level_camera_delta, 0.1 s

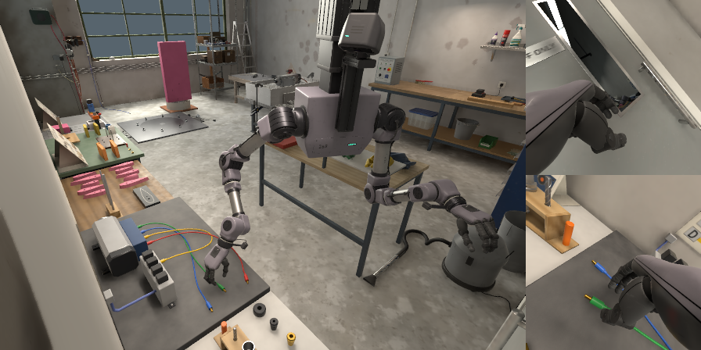R -170 935 825, 4 100 -4, -70 0 -71, 38, tips 15 20 124, 23 73 126, 5 73 125, -11 40 66, -27 37 59. L 663 605 657, 14 75 -64, -13 66 74, 38, tips 15 -21 125, 23 -73 125, 5 -73 125, -11 -40 66, -27 -38 59. Base. Camera 989, 1 48 88, 100 -1 0

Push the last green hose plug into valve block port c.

R500503500500500500496t500503500i500496500m500497500r500500499l500501500 L500500500500500500501t500500500i500500500m500500500r500500500l500500500 B500500500
